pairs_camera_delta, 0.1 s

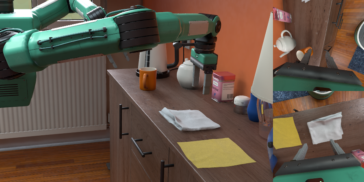R 218 -16 1313, -3 94 34, -25 -34 91, 80. L -65 -123 1630, 45 82 35, -86 50 -7, 50. Camera 1296, 1 -96 -28

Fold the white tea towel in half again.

R: position x=-3 y=-20 z=+12 rotation rx=-3.5 ry=+0.2 rz=-0.8 | L: position x=+0 y=+0 z=+0 rotation rx=-0.1 ry=+0.0 rz=+0.0
